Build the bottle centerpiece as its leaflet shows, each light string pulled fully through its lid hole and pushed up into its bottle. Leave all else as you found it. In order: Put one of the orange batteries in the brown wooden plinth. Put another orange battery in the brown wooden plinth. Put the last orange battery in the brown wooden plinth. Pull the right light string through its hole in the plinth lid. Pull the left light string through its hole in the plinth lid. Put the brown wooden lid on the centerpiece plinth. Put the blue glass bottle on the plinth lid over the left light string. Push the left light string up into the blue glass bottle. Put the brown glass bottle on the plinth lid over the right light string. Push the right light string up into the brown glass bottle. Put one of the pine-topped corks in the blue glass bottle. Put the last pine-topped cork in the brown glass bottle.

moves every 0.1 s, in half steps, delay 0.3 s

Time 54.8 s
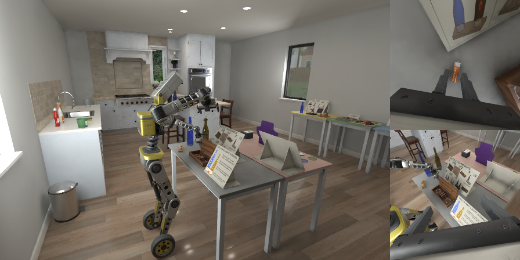C515 R524563599524561576597486481110e448554531 L518692757526596492470500405028e435613761

L500500500500500500472
hold
hold
hold
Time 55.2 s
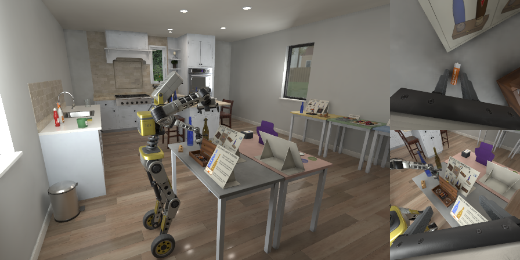C515 R523563599524561576597486481110e448554531 L518693757526596492470500405028e436614761

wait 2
L493476501
L485452499500498500500
L471434491498496499500
L456430470496492500500
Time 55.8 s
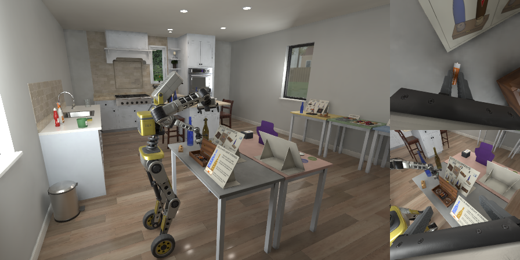C515 R523563599524561576597486481110e448554531 L518693757526596492470500405013e436614761

L447442444494486504500
L443458420493480506500
L446472404493474506500
L457482395493470506500
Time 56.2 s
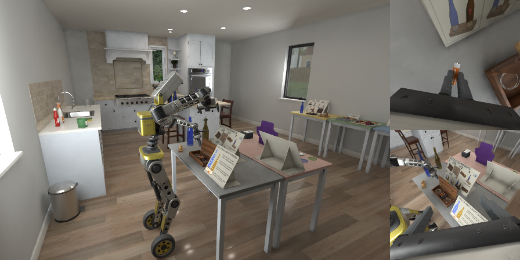C515 R524563599524561576597486481110e448554531 L512680754527596492474499404013e427608768

L475488389492466507500e526516488
L492488386495466506500
L511490388496466505500
L526494390497464501500
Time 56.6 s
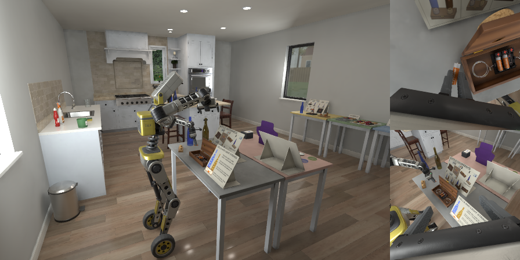C515 R523563599524561576597486481110e448554531 L499673731525597492496493400013e424609769

L541500395498466499500
L550510400499470497500
L552524410501474494500
L549538421502478492500
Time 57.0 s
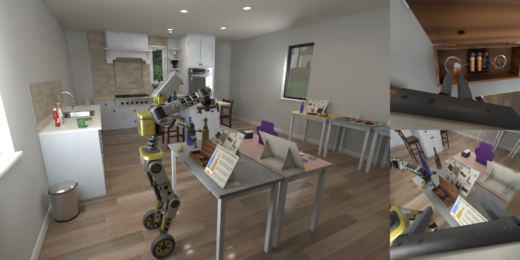C515 R523563599524561576597486481110e448555531 L502671707524597497522491403013e440617757

L537546447501486494500
L522546473500492496500
L509530491
hold
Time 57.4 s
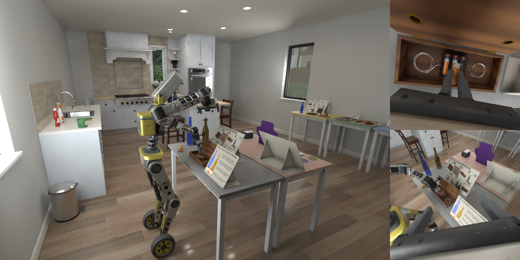C515 R524563599524561576597486481110e448555531 L513677688528596502539490409013e451624741

L500502500
hold
L500502500501500498500
L500506500505500489500
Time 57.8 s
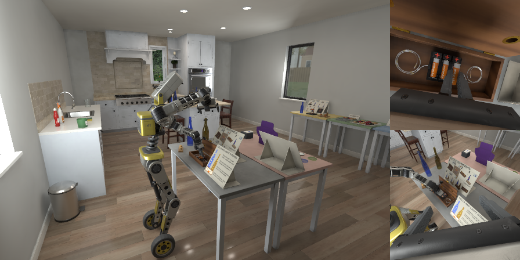C515 R523563599524561576597486481110e448555531 L515682686529596503541490410013e451625739

L502512501509500480500
L502516501509500480500
L500514500508500484500
L500510500504500491500
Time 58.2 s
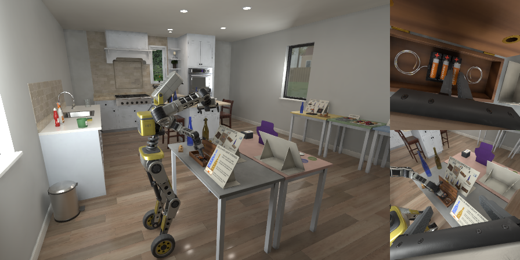C515 R524563599524561576597486481110e448555531 L515683686533594504541490409013e451626739

hold
L500500500
hold
L500500500500500500507
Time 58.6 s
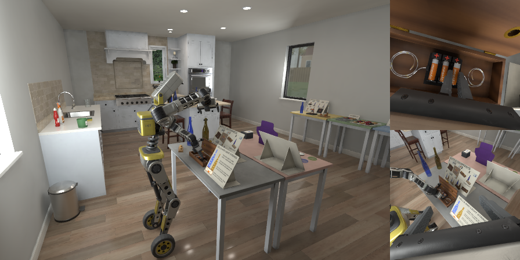C515 R523563599524561576597486481110e448555531 L515686686544589509540490409013e448628738

L496502498
L493504497499500502500
L495508497497500507500
L498512499494500513500
L498514499491500518500e512490499
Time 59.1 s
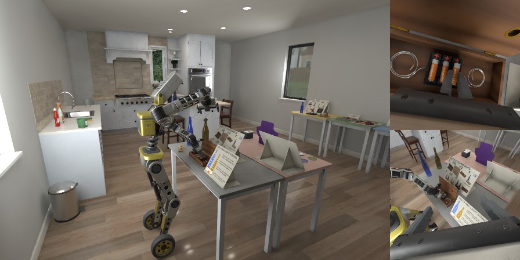C515 R524563599524561576597486481110e448555531 L515686685544590509540490409013e448629738

L496512498490500522500
L496512498492500516500
L496514498
L496516498
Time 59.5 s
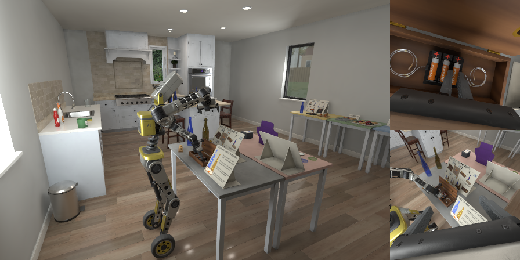C515 R524563599524561576597486481110e448555531 L515688686535594505541489409013e450627738

L496518498
hold
hold
L498500499
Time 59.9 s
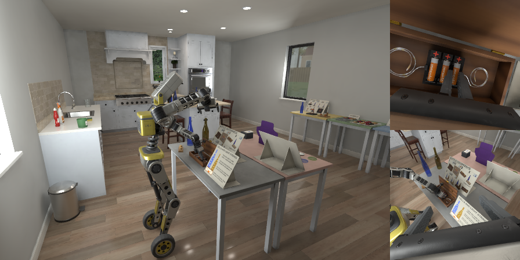C515 R523563599524561576597486481110e448554531 L515689685530595503542489410013e451627737

hold
hold
hold
hold
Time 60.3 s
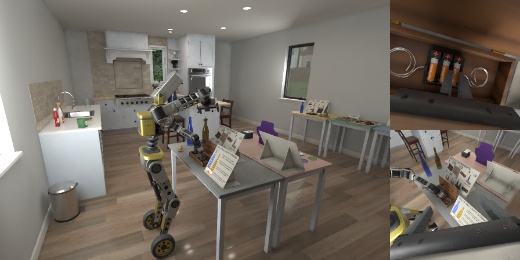C515 R523563599524561576597486481110e448555531 L515689685530595503542489410013e451627737

hold
R521502530519502498481 L497500496499502502490
R543504563537506496468 L497500496499502502515
R560512584551510495500 L497500496499500502504
R567518592558518499490 L494500504
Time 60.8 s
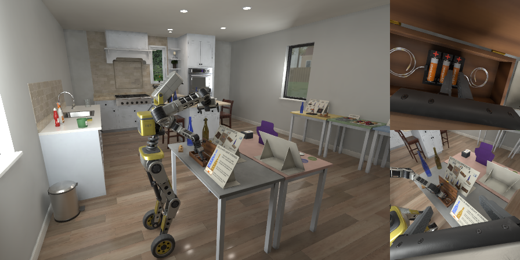C515 R524563600524559577597485481110e450556531 L515689685530595503542490410013e451627737

R570530591556526504500 L489480504
R571544584549530510491 L491456500498504499504
R565562577541532515500 L496436498494514493500
R557576571533534520493 L503426499491524487503
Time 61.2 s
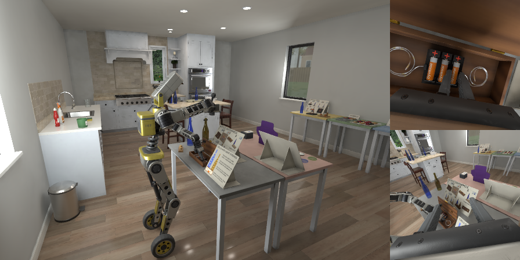C515 R536565616532530590595492469068e459563529 L514689685529596502542489410017e451627737

R545586568525534523500 L504440497485538480500
R534594563517534526493 L502458496482550474503
R523602559507530528500 L500472496480552468500
R510610558501526531494 L498478495480550462500
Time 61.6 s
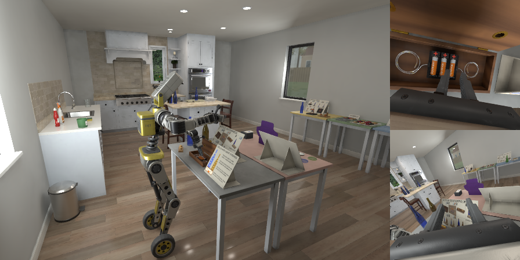C515 R552581635553506584583518447052e480576533 L514675684536593493527482406024e448622747

R498612556496524531500 L494480495482548458500
R488614554490520531494 L491478496483546456505
R476612551485516531500 L489476495482544454500e458472538
R467608546481514531494e540562561 L487474494483540452500e472462535
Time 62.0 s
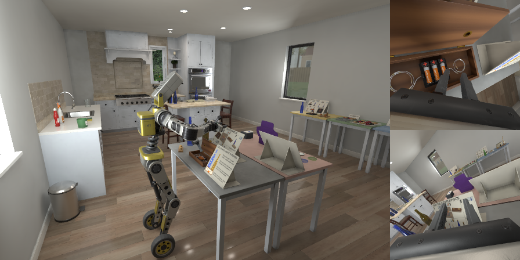C515 R556600646567513573566535434039e492585540 L513669683548581467489468406027e439620755

R462594537481508526500 L489474499487530454500e488456530
R463580531483504523500 L491476500489522457500
R460574528482504520500 L490474502488518459505
R446582530476502522500 L488468506487518452500
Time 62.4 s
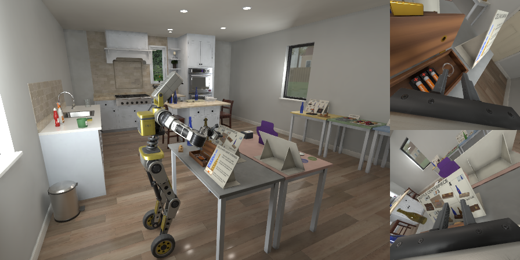C515 R552625658570536562547541422027e503600553 L511664682556556439448467421032e429614764

R433592530470498526500 L484460506485518442503
R421596527466494526503 L476456504484514439500
R416592522462490524500 L477456507484508437500
R414588517461488521495 L478454509484500435500
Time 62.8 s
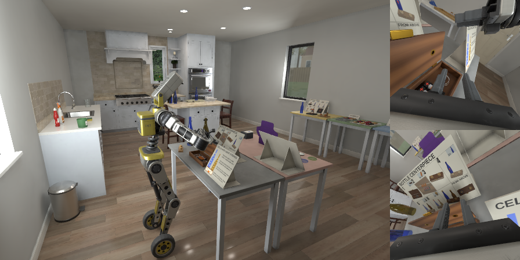C515 R540646666562559551538535414027e509611567 L508657684561525425426486434040e433602768

R421582513462486520500 L476452513484494437500
R442572510469488514500 L475452515483488439500
R470558508480490508500 L478456514483486443500
R489534504491494505500 L487472509489490464500
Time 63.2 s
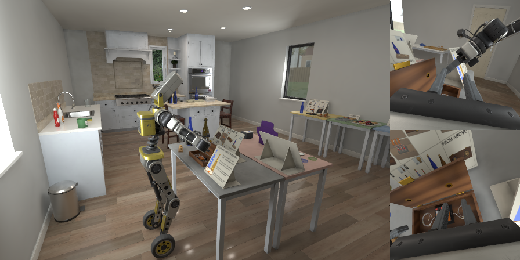C515 R521666671546581535540516410025e511619583 L503647686561486422424515437040e428610767

R497510501
hold
R499500502
R504506502
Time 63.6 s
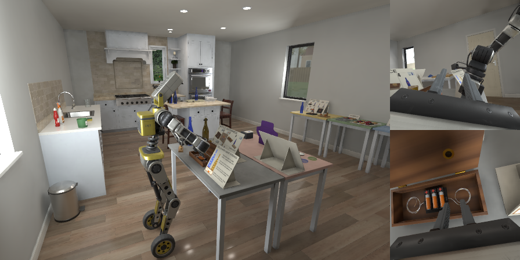C515 R516676672540588527545507411025e511621587 L499639688558458430437532429040e426616764

R515532510
R527558517
R528560520
R522546515500500500500
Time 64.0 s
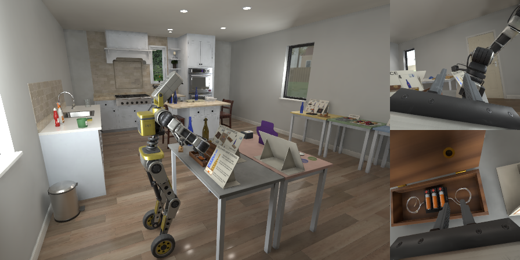C515 R516677673539588527545507411025e510622588 L499639688558458430437531429040e426616764

R510524507
hold
R500500500
R500500500500500500475
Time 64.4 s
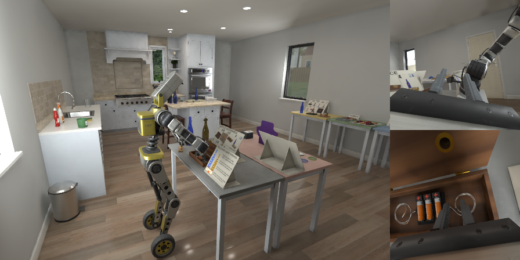C515 R521688676539588527545507411025e509625591 L499639688558458430437531429040e426616764

hold
hold
hold
hold
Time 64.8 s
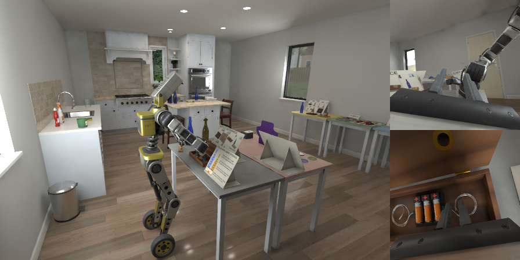C515 R521689676539588527545507411000e509625592 L499639688558458430437531429040e426616764

hold
R501466498
R503432493502502505500
R505418480505504518500
R506418463508504530500
R509418453509506537500
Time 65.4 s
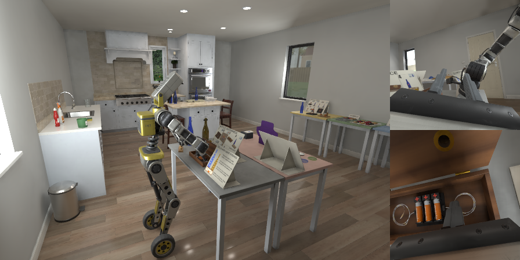C515 R521686676539588527545507411000e510624591 L499639688558458430437531429040e426616764

R508418451511506543500 L503500495
R508416451512506544500 L519500469
R509416449511506543500 L537500440
R509416449511506543500 L545500428
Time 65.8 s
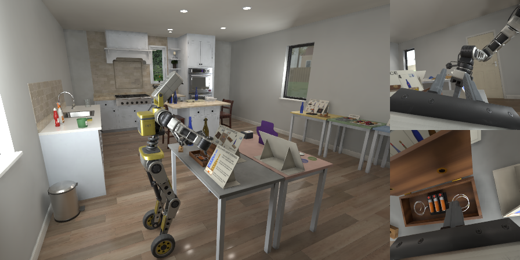C515 R523668669522593531539520410000e513614580 L499639688558458430437531429040e426616764

R510416452512508545500 L547500429
R510414451512508545500 L547500429
R510412451512506544500 L545500428
R509412449511506543500 L545500428
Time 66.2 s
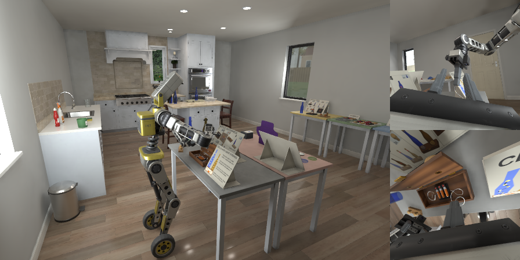C515 R524650658494592539525539411000e512602566 L506639677558458430437531429040e433621758

R509418453510506540500 L543500434
R507450472508502526500 L526502459
R502484492
R497500501499500502500
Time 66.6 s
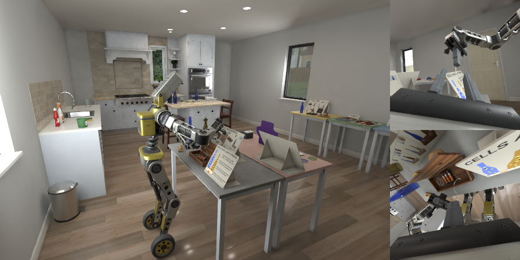C515 R526628645465579549502553415000e508595557 L517639659558458430437532429040e445627744

hold
hold
hold
R501496498
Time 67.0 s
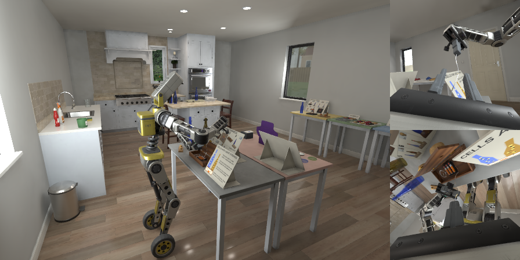C515 R526624643459575552497556417000e508595556 L519639656558458430437531429040e446628742

R502492496
R503490495
R501490494
R501490494
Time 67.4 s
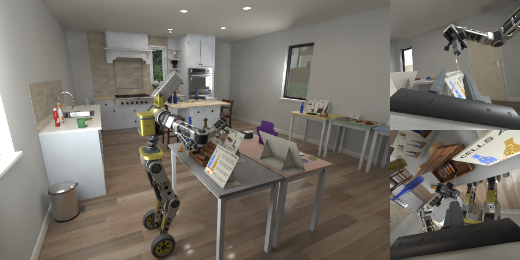C515 R526623643459575551497555417000e508594556 L519639656558458430437531429040e446628742

R501490494
R503490495
R503490495
R500500500
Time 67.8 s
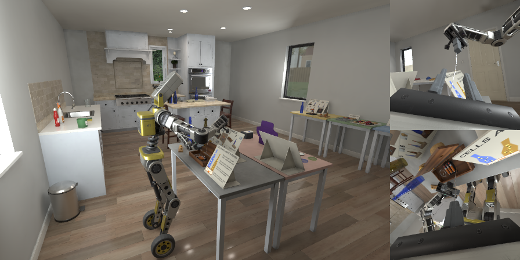C515 R527621641459575551497555417000e508594556 L519639656558458430437531429040e446628742

hold
hold
hold
hold
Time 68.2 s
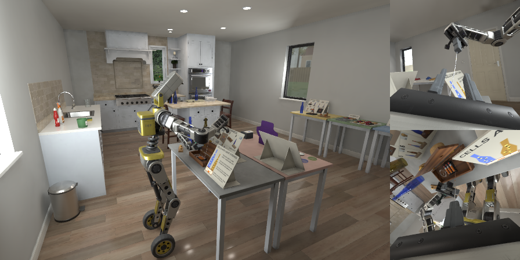C515 R527621641459575551497555417000e508594556 L519639656558458430437531429040e446628742

hold
R500498500 L510492487500500500494
L521484475500500500488
L525482470
L525484470501500498494
L525482470
